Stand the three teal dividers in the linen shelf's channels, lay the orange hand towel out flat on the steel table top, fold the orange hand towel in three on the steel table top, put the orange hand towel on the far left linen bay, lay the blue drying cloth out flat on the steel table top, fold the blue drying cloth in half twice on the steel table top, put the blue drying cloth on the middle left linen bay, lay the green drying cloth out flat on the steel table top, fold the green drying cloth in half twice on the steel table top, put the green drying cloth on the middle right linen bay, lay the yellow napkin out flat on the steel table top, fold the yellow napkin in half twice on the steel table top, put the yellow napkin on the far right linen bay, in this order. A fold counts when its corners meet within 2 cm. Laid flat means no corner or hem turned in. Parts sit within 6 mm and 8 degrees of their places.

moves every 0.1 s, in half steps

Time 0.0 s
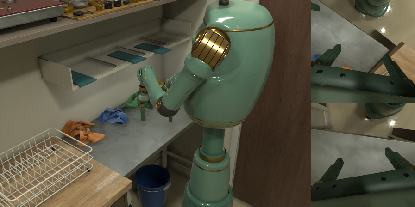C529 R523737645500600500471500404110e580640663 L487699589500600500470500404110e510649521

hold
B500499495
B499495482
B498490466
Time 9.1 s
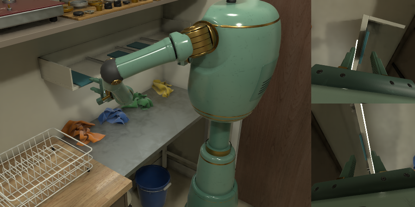C529 R517658708421500561500600500043e625626677 L419658596421500561500400500040e460608510

R467514517497500497500 L488500511
R458514523497500495507 L487500514500500500497
R454512528497500495500 L485498514
R453510533497500497500e452502504 L486500512500500500496
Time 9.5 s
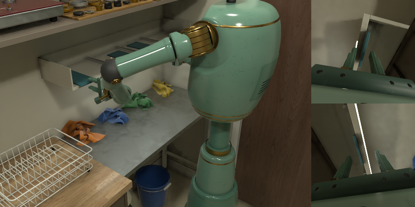C529 R508662713421504561503600498060e617628677 L416658599421500561500400500033e460608513

R452506537498500499500e446500506 L486500510
R450502540 L488498509500500500497
R454502537 L490498509
R461502533 L493500506
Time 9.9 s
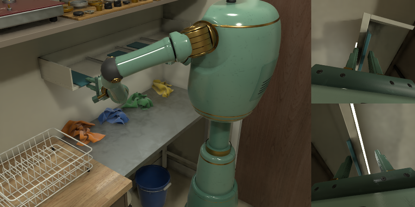C529 R497663721421505561503600497060e605629677 L413658601421500561500400500026e459608515

R469502524 L496500501
R477500516 L498498500
R488500509
L500498500500500500503
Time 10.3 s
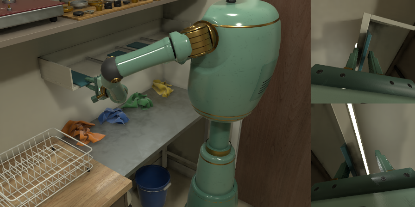C529 R492663725421505561504600497060e599629677 L412658601421500561500400500026e459608516

hold
L502498500500500500496
hold
hold
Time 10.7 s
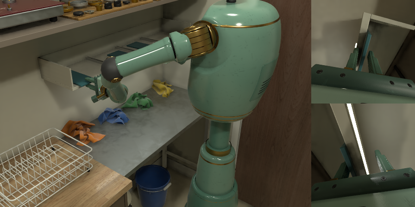C529 R492663726421505561504600497060e599629677 L412658601421500561500400500025e459608516

R502502500 L500500500500500500491
R502504500 L500500500500500500484
R500506500
R500508500 L502500500500500500491
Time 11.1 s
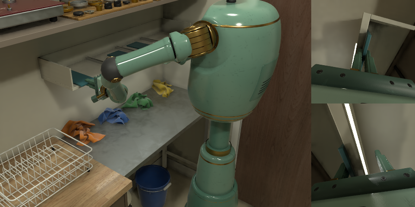C529 R492664726421505561504600497060e599630676 L412658601421500561500400500009e459608516

R502508500
R502506500
hold
R502504500
